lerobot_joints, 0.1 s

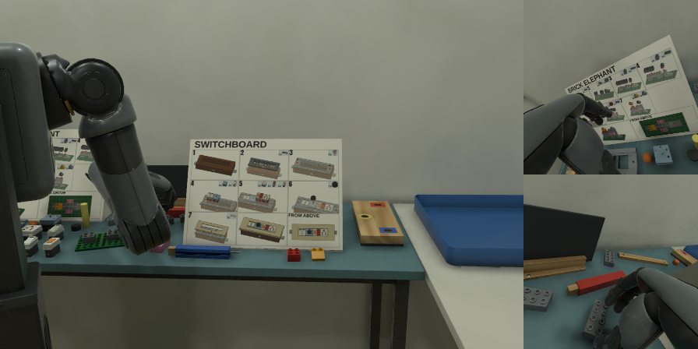R joints -2 14 -7 106 -22 -87 91, 508 -378 827, 25 5 -97, 18 -98 -1, 43, tips 16 17 123, 26 76 125, 6 77 125, -13 40 67. L joints 95 37 -79 82 -114 72 -109, 603 -59 1044, 0 0 -100, -100 0 0, 96, tips 17 13 122, 29 -106 123, 6 -107 125, -18 -107 121. Torso joints 673. Base. Camera -830 -177 1286, 89 -36 -27, -38 -92 -3
{"right_j1.pos": -2.1, "right_j2.pos": 14.0, "right_j3.pos": -6.8, "right_j4.pos": 106.1, "right_j5.pos": -22.4, "right_j6.pos": -87.5, "right_j7.pos": 91.2, "right_grip.pos": 44, "right_thumb_x.pos": 16.4, "right_thumb_y.pos": 17.5, "right_thumb_z.pos": 123.2, "right_index_x.pos": 26.2, "right_index_y.pos": 76.4, "right_index_z.pos": 124.5, "right_middle_x.pos": 5.6, "right_middle_y.pos": 76.8, "right_middle_z.pos": 124.6, "right_ring_x.pos": -13.1, "right_ring_y.pos": 40.1, "right_ring_z.pos": 66.6, "left_j1.pos": 94.8, "left_j2.pos": 36.6, "left_j3.pos": -79.5, "left_j4.pos": 82.4, "left_j5.pos": -114.2, "left_j6.pos": 72.5, "left_j7.pos": -109.2, "left_grip.pos": 100, "left_thumb_x.pos": 16.8, "left_thumb_y.pos": 12.6, "left_thumb_z.pos": 122.0, "left_index_x.pos": 29.1, "left_index_y.pos": -106.0, "left_index_z.pos": 123.5, "left_middle_x.pos": 5.6, "left_middle_y.pos": -106.9, "left_middle_z.pos": 124.6, "left_ring_x.pos": -18.0, "left_ring_y.pos": -107.0, "left_ring_z.pos": 121.0, "t1.pos": 672.6, "forward.pos": 0.0, "left.pos": 0.0, "turn_left.pos": 0.0}

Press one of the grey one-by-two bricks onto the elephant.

{"right_j1.pos": 1.6, "right_j2.pos": 12.1, "right_j3.pos": -2.0, "right_j4.pos": 99.6, "right_j5.pos": -26.5, "right_j6.pos": -89.3, "right_j7.pos": 100.4, "right_grip.pos": 44, "right_thumb_x.pos": 16.4, "right_thumb_y.pos": 17.8, "right_thumb_z.pos": 123.2, "right_index_x.pos": 26.6, "right_index_y.pos": 75.8, "right_index_z.pos": 124.5, "right_middle_x.pos": 5.6, "right_middle_y.pos": 76.3, "right_middle_z.pos": 124.6, "right_ring_x.pos": -13.3, "right_ring_y.pos": 40.0, "right_ring_z.pos": 66.7, "left_j1.pos": 94.8, "left_j2.pos": 36.6, "left_j3.pos": -79.5, "left_j4.pos": 82.4, "left_j5.pos": -114.2, "left_j6.pos": 72.5, "left_j7.pos": -109.2, "left_grip.pos": 100, "left_thumb_x.pos": 16.8, "left_thumb_y.pos": 12.6, "left_thumb_z.pos": 122.0, "left_index_x.pos": 29.1, "left_index_y.pos": -106.0, "left_index_z.pos": 123.5, "left_middle_x.pos": 5.6, "left_middle_y.pos": -106.9, "left_middle_z.pos": 124.6, "left_ring_x.pos": -18.0, "left_ring_y.pos": -107.0, "left_ring_z.pos": 121.0, "t1.pos": 672.6, "forward.pos": 0.0, "left.pos": 0.0, "turn_left.pos": 0.0}
